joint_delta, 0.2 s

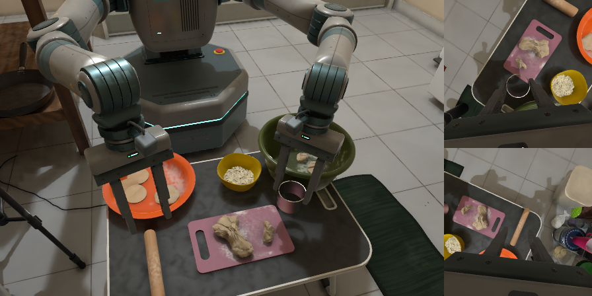R joints 93 14 -74 40 77 -91 10, 862 -187 444, 21 6 -98, 26 -97 0, 56. L joints 90 19 -83 56 89 -82 -13, 816 131 370, 15 -17 -97, -76 -65 0, 62. Torso joints 80. Camera 1256 -159 964, -71 20 -68, 27 96 1

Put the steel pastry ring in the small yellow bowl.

R500500500501500500500500 L494515512607512488474495
